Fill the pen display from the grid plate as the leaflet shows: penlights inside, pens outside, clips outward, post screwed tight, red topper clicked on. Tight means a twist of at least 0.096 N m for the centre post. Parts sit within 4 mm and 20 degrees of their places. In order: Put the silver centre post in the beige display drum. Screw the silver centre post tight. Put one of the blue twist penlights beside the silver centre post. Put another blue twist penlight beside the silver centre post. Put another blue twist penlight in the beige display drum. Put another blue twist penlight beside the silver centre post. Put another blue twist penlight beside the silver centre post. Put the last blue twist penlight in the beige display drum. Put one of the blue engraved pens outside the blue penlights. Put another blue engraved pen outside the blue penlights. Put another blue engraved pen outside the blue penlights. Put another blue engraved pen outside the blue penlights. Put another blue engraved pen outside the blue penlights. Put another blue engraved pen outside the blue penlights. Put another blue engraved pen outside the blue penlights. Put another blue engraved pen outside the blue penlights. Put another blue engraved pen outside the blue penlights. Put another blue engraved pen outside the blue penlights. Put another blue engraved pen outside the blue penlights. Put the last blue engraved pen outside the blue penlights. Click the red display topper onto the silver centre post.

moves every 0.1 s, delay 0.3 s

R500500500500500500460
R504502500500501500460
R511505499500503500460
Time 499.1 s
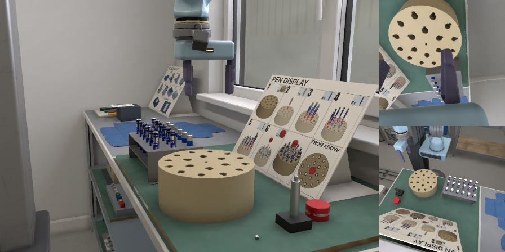C511 R500519416500600500407500464072e428431410

R521510499500507500468
R530515500500510500500
R535518500500511500500
R537517500500512500500
R537516500500512500500
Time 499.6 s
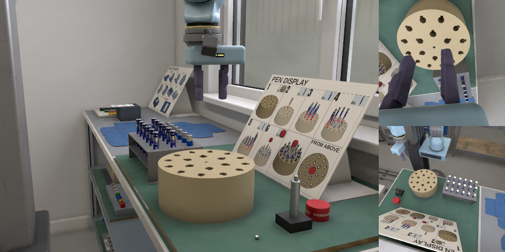C511 R507522416500600500404500471030e432433412

R538517500500512499500
R537517499500511499500
R536517499500512500500
R536519499500512500500
R535520499500511499500
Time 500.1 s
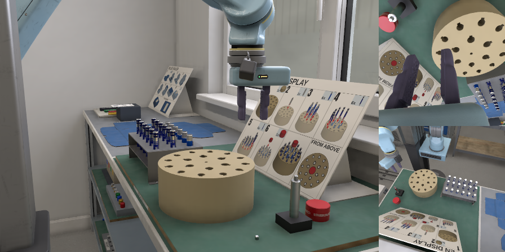C511 R527531416500600500400500493030e452444420

R530525499500509499500
R524532500500507500500
R514531501500505500500
R506523500500502499500
R501512500
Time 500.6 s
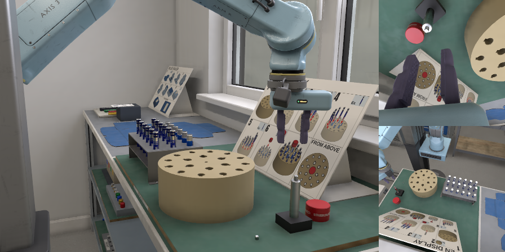C511 R545543415500600500401500513030e469459423

hold
R499501500
hold
R500500500
R500503500
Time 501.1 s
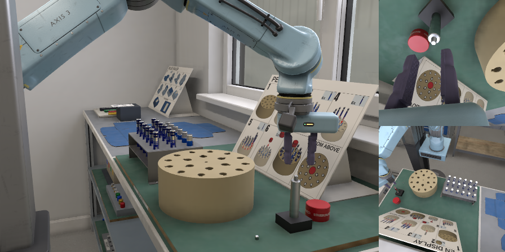C511 R548552415500600500401500516030e475465424

R500507500
R500515500
R500522499
R500526499
R500526500e508513505
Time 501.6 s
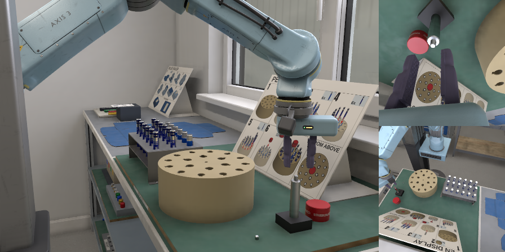C511 R547554415500600500401501515030e475465424

R501522500
R502515500
R502509499
hold
hold
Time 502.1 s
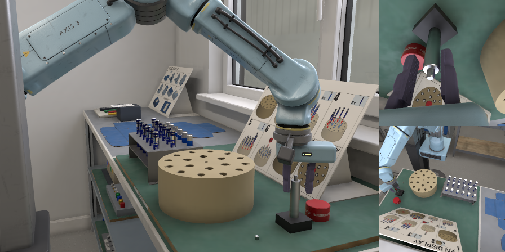C511 R548567415500600500401500515030e479472425

hold
hold
R501500500
hold
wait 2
R500500500500500500470
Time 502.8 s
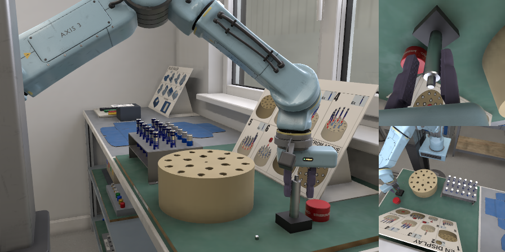C511 R548568415500600500401500515030e480473425

hold
hold
hold
hold
hold
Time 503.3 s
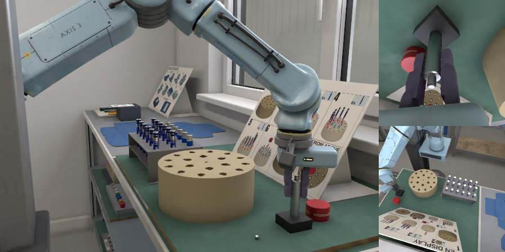C511 R548568415500600500401500515018e480473425

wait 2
R500495500
R500489501
R500481501
R500475501
R500473500
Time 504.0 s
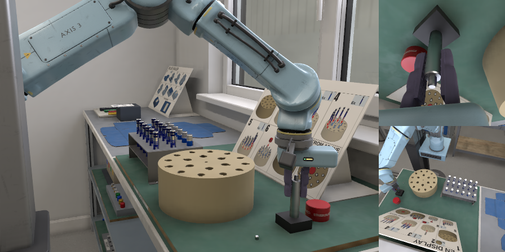C511 R548568415500600500401500515017e480473425

R500475500
R500481500
R500487500
R500493500
hold
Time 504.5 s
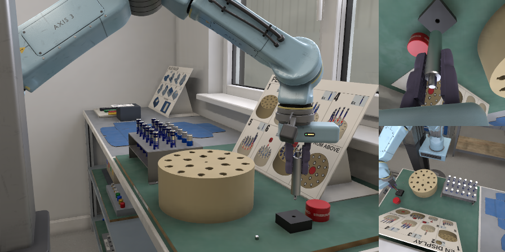C511 R548555415500600500401500515017e476467424

R500499500
hold
R500498500
R500492500
R499484500
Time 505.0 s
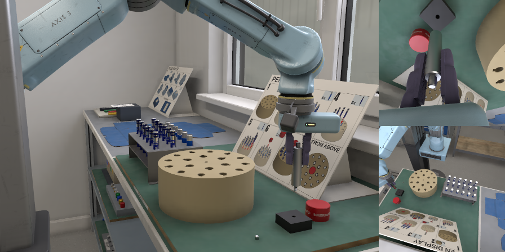C511 R548552415500600500401500515017e475466424

R495472504
R489465508
R478471515
R469482520
R465492524e470480514
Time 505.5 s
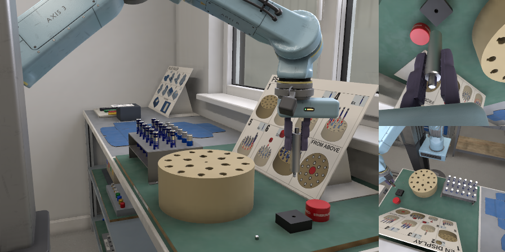C511 R547543416500600500401501515017e472462423

R464497524
R464499525
R464499525
R464500525
R464501525
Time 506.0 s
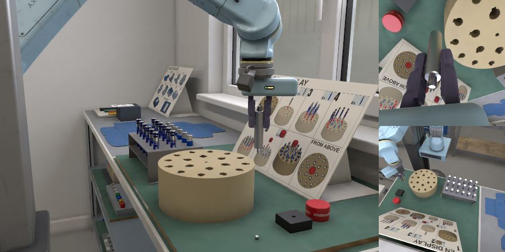C511 R530536428500600500401500515017e457451429

R465503524
R468507522
R478512515
R491513506
R498509501
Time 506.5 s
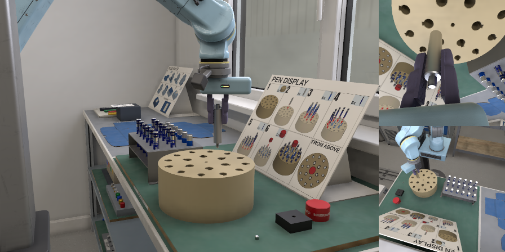C511 R510537441500600500401501516017e443443432

hold
hold
hold
hold
R501500500
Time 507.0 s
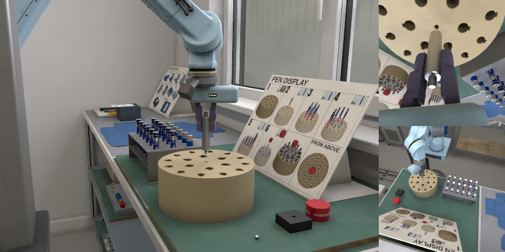C511 R506542444500600500401500515017e440443434

R501501500
R500503501
R500504501
R500504500
R500504500
R500504500
R500504500
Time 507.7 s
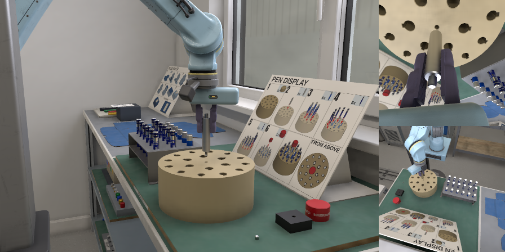C511 R506543444500600500401500515017e441444435

R500503500
R500503500
R500504500
R500504500
R500504500
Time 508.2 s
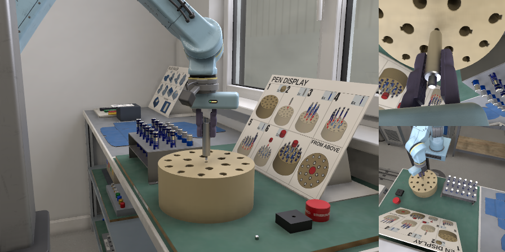C511 R506545444500600500401500515017e442444436

R500504500
R500503500
R500502500
hold
hold
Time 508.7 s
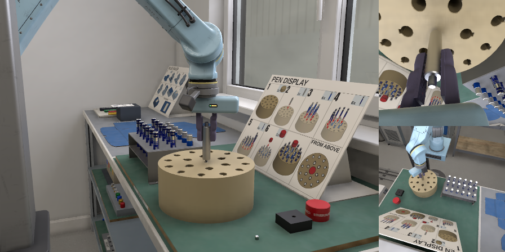C511 R506548444500600500401500515017e443445436

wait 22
R501499500500504500500
R501499500500510500500
R500500500500514500500
R500500499500515500500
R500500499500515500500
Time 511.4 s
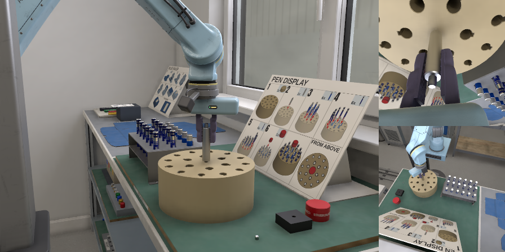C511 R506548444500600500402500520017e443446437

R501500500500516500500
R501500500500513500500
R500500499500509500500
R501500500500506500500
R501500500500505500500
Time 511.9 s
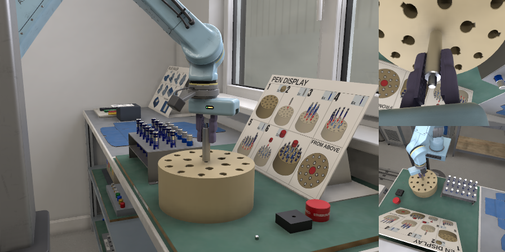C511 R507548445500600500411500546017e442447440

R501500500500505500500
R501500500500505500500
R501500500500505499500
R500500499500505499500
R500500499500505500500
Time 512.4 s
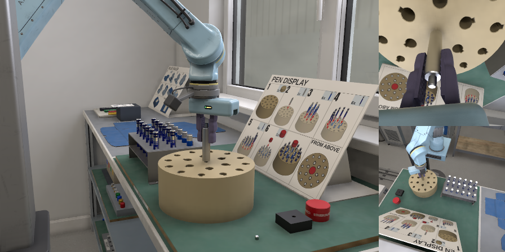C511 R507548445500600500417500556017e442447441

R501500500500508500500
R501500500500512500500
R501500500500514500500
R501500499500515499500
R501500499500515499500
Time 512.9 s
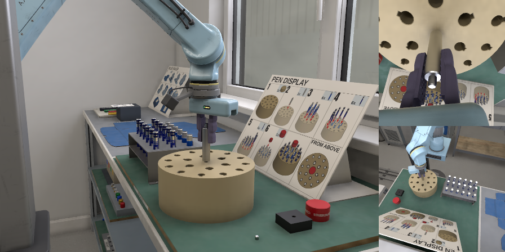C511 R507548445500600500425500566017e442448442

R501500500500516500500
R501500500500516500500
R501500500500515499500
R501500500500515499500
R501500500500512500500
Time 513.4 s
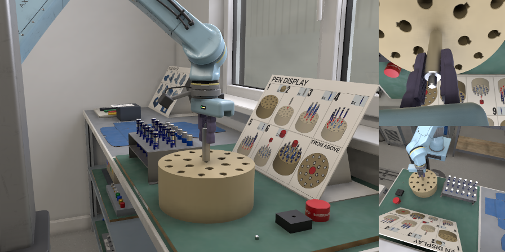C511 R507548446500600500447500585017e441450446

hold
hold
R500500500500503499500
R501500499500516499500
R502500499500530500500
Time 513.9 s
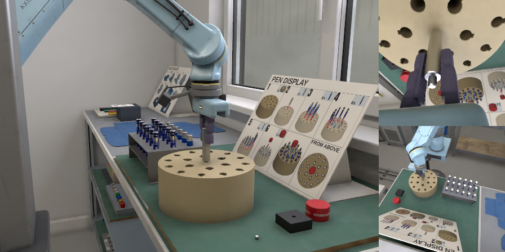C511 R508548446500600500464500593017e441451448

R503500499500537500500
R503500499500539499500
R503500498500539499500
R503500498500538499500
R502500498500539499500
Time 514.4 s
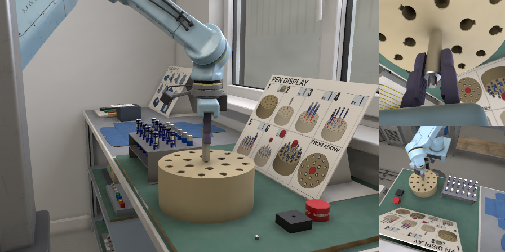C511 R509548446500600500508500600017e440454453

R502500498500539499500
R502500497500538499500
R501500497500538500500
R501500497500538500500
R501500497500538499500
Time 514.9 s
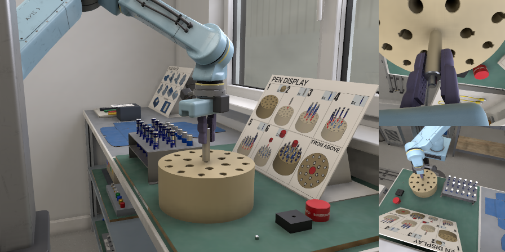C511 R510548445500600500573500568017e439461462

R500500497500538500500
R500500497500538500500
R499500497500538500500
R499500497500538500500
R499500498500538500500
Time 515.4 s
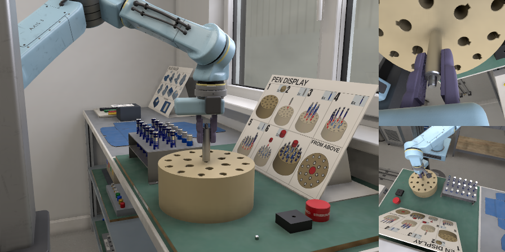C511 R510548443500600500600500503017e438470470

R498500498500538500500
R498500498500538500500
R498500498500538500500
R498500499500538500500
R497500499500538500500
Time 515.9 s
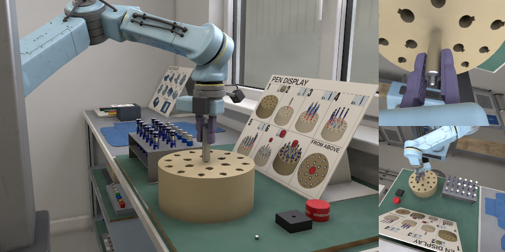C511 R510548442500600500576500436017e438481477

R497500500500538500500
R497500500500538500500
R497500500500538500500
R497500501500538500500
R498500501500538500500
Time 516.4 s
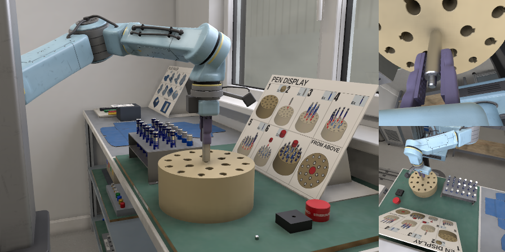C511 R508548441500600500514500401017e438492482

R498500502500539500500
R498500502500538500500
R498500502500535500500
R499500501500522500500
R500500500500508500500
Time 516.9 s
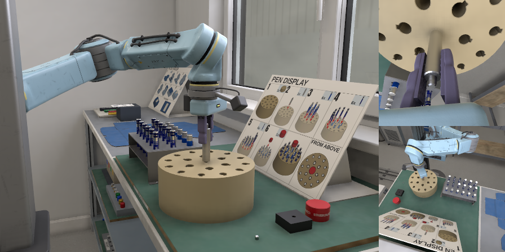C511 R507548442500600500445500417017e439504486

hold
hold
R500500500500500500514
R500500500500500500511
hold
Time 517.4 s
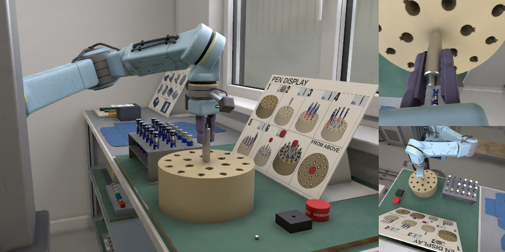C511 R506548442500600500424500435017e439510487

hold
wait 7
R501500501500493500500
R502500501500481500500
R504500502500472500500
R504500503500469500500
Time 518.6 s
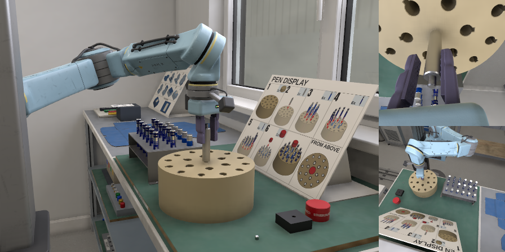C511 R506548442500600500424500435028e439510487

R503501505500468500500
R502501506500468500500
R500500500500512500500
hold
hold
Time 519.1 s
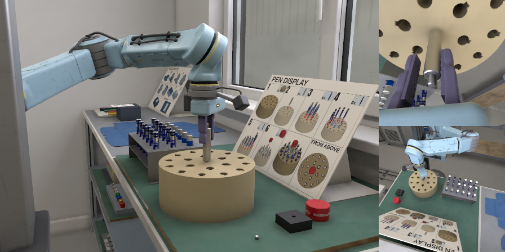C511 R507548442500600499462499407028e438502486

hold
hold
R500501500500502500520
R500500500500504500500
R500500500500504500500
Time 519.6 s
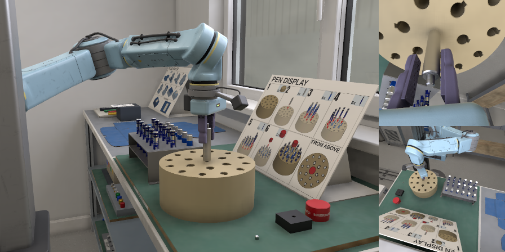C511 R507548442500600499453499412028e438503486

R500500500500504500500
R500500500500504500500
R500500500500504500500
R500500500500504500500
R500500500500504500500
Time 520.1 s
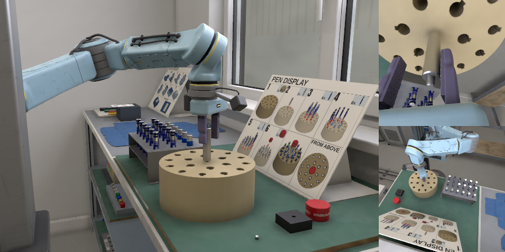C511 R507548442500600499448499415048e438504486

R500500500500504500500
hold
hold
hold
hold
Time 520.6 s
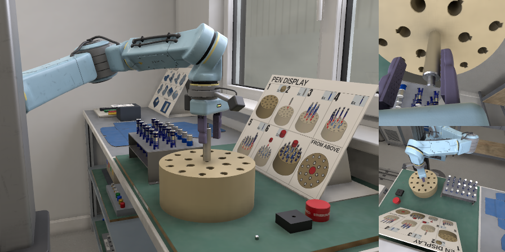C511 R507548442500600499441499419048e439505486

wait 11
R501500500500494500500
R501500501500482500500
R502500502500474500500
R502499502500472500500
R502500503500471500500
R501500504500471500500
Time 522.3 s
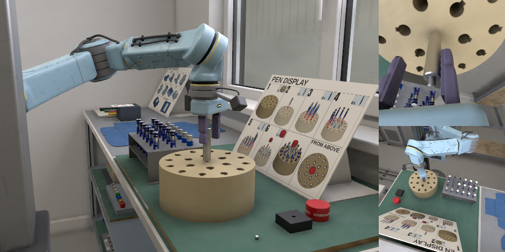C511 R507549442500600499451499413048e438503486

R501500504500471500500
R501500505500471500500
R501500506500471500500
R499500501500511500500
hold
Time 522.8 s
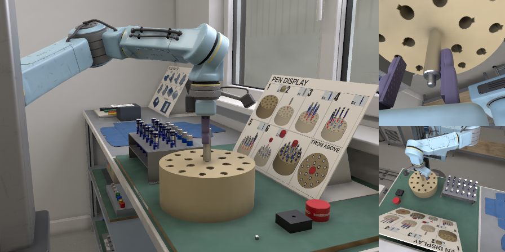C511 R508548442500600499503499400048e437494483

hold
hold
hold
R500500500500501500523
R500500499500503500500
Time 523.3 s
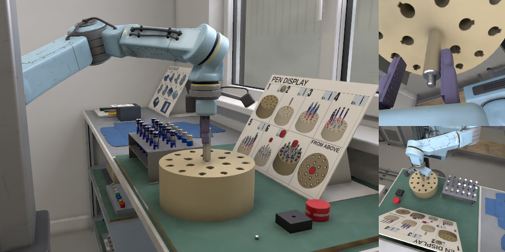C511 R508548442500600499504499400048e437493483

R500501500500504500500
R500500500500504500500
R500500500500504500500
R501500500500504500500
R501500500500504500500
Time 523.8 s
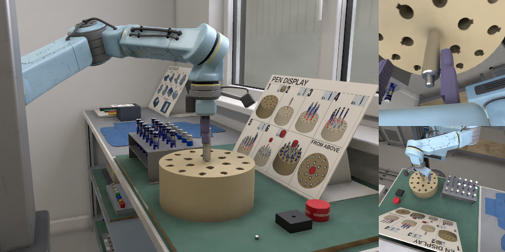C511 R508549442500600499500499400071e437494483

R500500500500504500500
R500500500500504500500
R500500500
R500500500500501500500
hold
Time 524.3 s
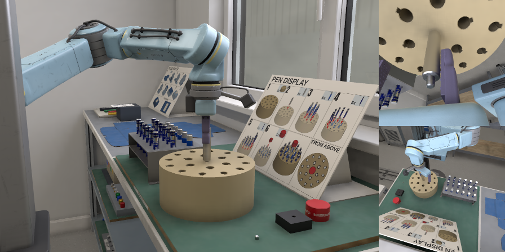C511 R508549442500600499492499400071e437495484

hold
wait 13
R500500500500493500500
R500500501500481500500
R501500501500473500500
R501500502500470500500
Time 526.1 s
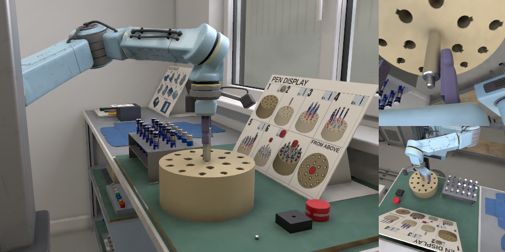C511 R508549442500600499490499401071e437495484

R500500502500470500500
R500500503500470500500
R499500504500470500500
R499500505500470500500
R499500505500470500500
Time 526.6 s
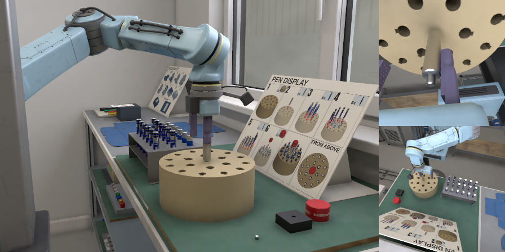C511 R508549442501600499541499409071e436487481

R500500500500512500500
R499501499
hold
hold
hold
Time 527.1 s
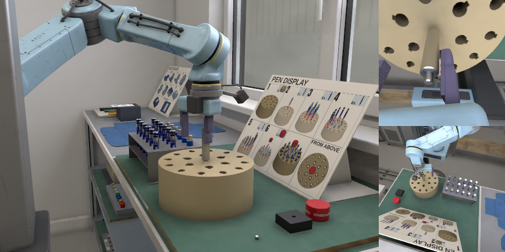C511 R508549443501600499558499418071e436481478

R500500500500502500500
R500500500500503500500
R500500500500504500500
R500500500500504500500
R500500500500504500500
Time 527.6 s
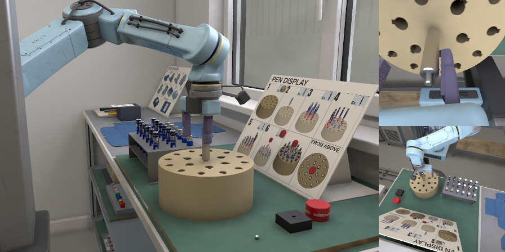C511 R508549442501600499555499417071e436482479

R501500500500504500500
R500500500500504500500
R500500500500504500500
R500500500500504500500
hold
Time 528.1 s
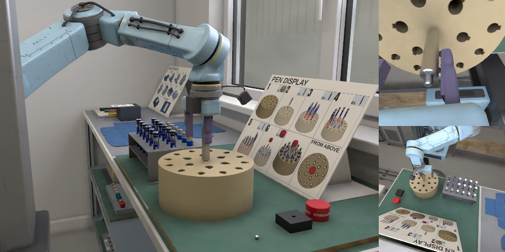C511 R508549442501600499549499413071e436484479

hold
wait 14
R500500500500494500500
R500500501500483500500
R500500501500476500500
R500500501500474500500
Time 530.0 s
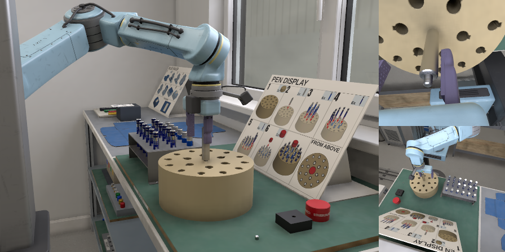C511 R508549442501600499545499411071e436485480

R500500501500474500500
R499500501500474500500
R499500502500473500500
R500500501500473500500
R500500502500473500500
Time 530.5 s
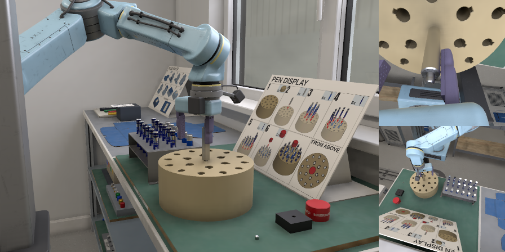C511 R508549443501600500577499437071e436477476

R499500501500510500500
R498500501500522500500
hold
hold
hold
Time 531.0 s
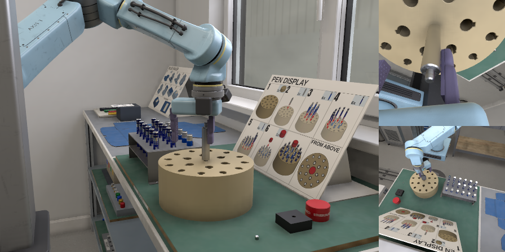C511 R509549442501600501592499462071e437472472

R499500501500502500500
R499500501500503500500
R500500501500504500500
R500500501500504500500
R500500501500504500500
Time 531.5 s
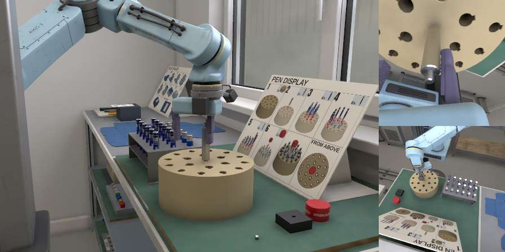C511 R509549442501600500588499453071e436473473

R500500501500504500500
R500500501500504500500
R500500500500504500500
R500500500500504500500
hold
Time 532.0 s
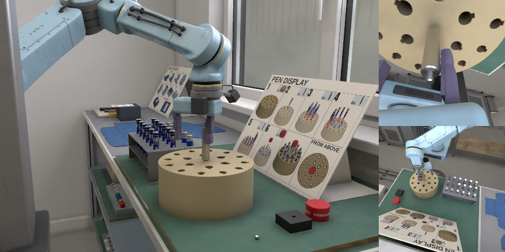C511 R509549443501600500585499447071e436475474

hold
hold
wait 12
R500498501
R499495501
R499494501
